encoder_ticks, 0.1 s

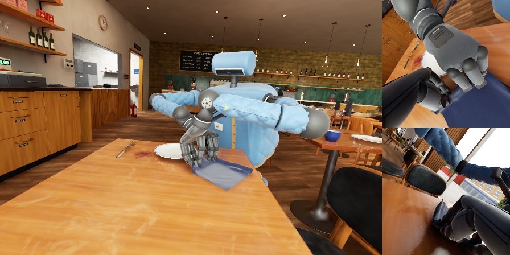R joints 104 12 -95 97 107 -29 -26, 478 168 29, -4 36 -93, -11 92 37, 0, tips 16 36 124, 24 50 125, 6 50 125, -13 48 121. L joints 103 43 -79 100 96 -81 -27, 569 178 30, -4 31 -95, -11 94 31, 0, tips 16 -41 124, 24 -54 125, 6 -53 126, -13 -47 121. Torso joints 138. Camera 991 597 279, -66 -72 -21, -75 66 7
3227,2187,971,3147,3263,1721,1757,0,16,36,124,24,50,125,6,50,125,-13,48,121,3216,2534,1146,3180,3142,1127,1739,0,16,-41,124,24,-54,125,6,-53,126,-13,-47,121,138

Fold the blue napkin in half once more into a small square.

3225,2188,970,3147,3261,1720,1757,0,20,64,111,23,33,117,6,40,120,-13,48,121,3213,2532,1146,3179,3138,1131,1739,0,20,-68,111,23,-37,117,6,-42,120,-12,-47,121,138
